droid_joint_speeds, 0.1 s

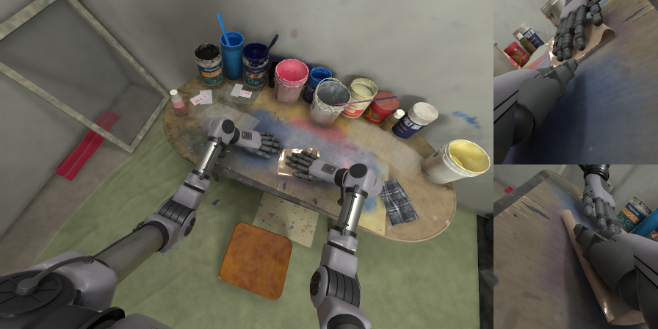R joints 30 -5 71 46 -86 -74, 574 -67 467, 7 26 -96, 18 94 27, 30, tips 56 104 74, 30 143 96, 5 154 101, -20 144 98, -44 122 85. L joints 26 4 77 50 -80 -65, 587 153 468, 11 -22 -97, -40 88 -25, 30, tips 56 -104 74, 30 -144 97, 5 -154 101, -20 -144 98, -44 -122 85. Torso joints 106. Base. Camera 216 26 1198, 39 18 -91, 42 -91 0

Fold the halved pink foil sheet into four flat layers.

[0.00, 0.00, 0.00, 0.00, 0.00, 0.00, 0.85, 0.000, 0.000, 0.000, 0.000, 0.000, 0.000, 0.000, 0.000, 0.000, 0.000, 0.000, 0.000, 0.000, 0.000, 0.000, 0.00, 0.00, 0.00, 0.00, 0.00, 0.00, 0.84, 0.000, 0.000, 0.000, -0.010, 0.008, 0.008, 0.000, 0.000, 0.000, 0.001, -0.012, -0.004, 0.000, 0.000, 0.000, 0.000, 0.000, 0.000, 0.00]
